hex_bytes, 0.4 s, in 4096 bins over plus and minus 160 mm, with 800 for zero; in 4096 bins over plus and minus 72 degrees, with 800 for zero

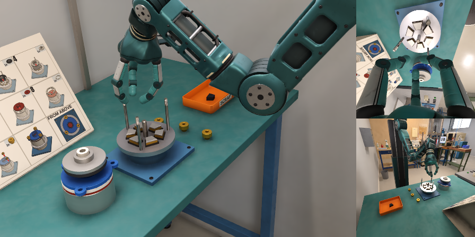R -126 448 880, -21 98 -3, 26 2 -97, 30, tips 0 -22 153, 18 10 153, -23 13 153. Base. Camera 1494, -3 51 86, 100 6 0

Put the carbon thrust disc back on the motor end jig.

7C191B74F7B155BA8D7038006E08028FB891800707889803800800800
